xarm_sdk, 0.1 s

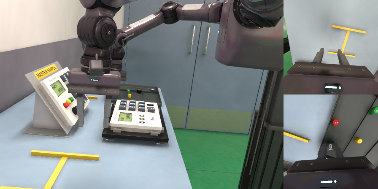R 576 -262 31, 1 0 -100, -80 -60 0, 25. L 445 383 150, 0 0 -100, 97 26 0, 46. Base. Camera 263 893 378, 14 -95 -27, -98 -17 9
right.set_servo_cartesian([575.7, -261.7, 30.9, -179.7, -0.4, -52.9])
right.set_gripper_position(191)
left.set_servo_cartesian([445.0, 382.7, 149.9, -180.0, 0.0, 105.2])
left.set_gripper_position(358)
base.move(0.0, 0.0, 0.0)

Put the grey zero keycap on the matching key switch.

right.set_servo_cartesian([575.1, -261.6, 54.3, -179.7, -0.4, -52.9])
right.set_gripper_position(0)
left.set_servo_cartesian([444.9, 382.7, 150.0, -179.9, 0.0, 105.2])
base.move(-0.1, -0.1, 0.0)
